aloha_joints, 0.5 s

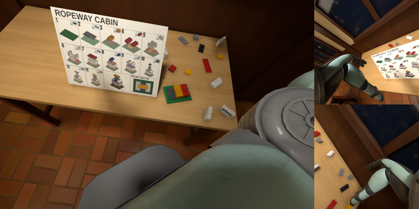R joints 93 107 -80 87 109 -70 48, 515 -574 1044, 1 0 -100, 92 -40 0, 81, tips 12 -10 103, 18 89 104, 3 90 105. L joints 148 49 -94 100 129 -94 109, 462 1 1181, 1 0 -100, -100 0 -1, 81, tips 13 10 103, 18 -89 104, 3 -90 105. Torso joints 187. Base. Head -30 55. Camera 145 -41 1283, 33 -28 -90, -49 -87 9
[2.583, 0.859, -1.646, 1.750, 2.258, -1.636, 1.896, 1.00, 0.013, 0.010, 0.103, 0.018, -0.089, 0.104, 0.003, -0.090, 0.105, 1.631, 1.867, -1.393, 1.512, 1.900, -1.214, 0.833, 1.00, 0.012, -0.010, 0.103, 0.018, 0.089, 0.104, 0.003, 0.090, 0.105, 0.187, 0.000, 0.000, 0.000, -0.525, 0.960]

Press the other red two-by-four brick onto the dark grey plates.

[2.592, 0.863, -1.646, 1.759, 2.263, -1.639, 1.904, 1.00, 0.013, 0.010, 0.103, 0.018, -0.089, 0.104, 0.003, -0.090, 0.105, 1.632, 1.879, -1.391, 1.525, 1.900, -1.215, 0.836, 1.00, 0.012, -0.010, 0.104, 0.017, 0.089, 0.104, 0.003, 0.090, 0.105, 0.186, 0.108, 0.030, 0.258, -0.522, 0.959]
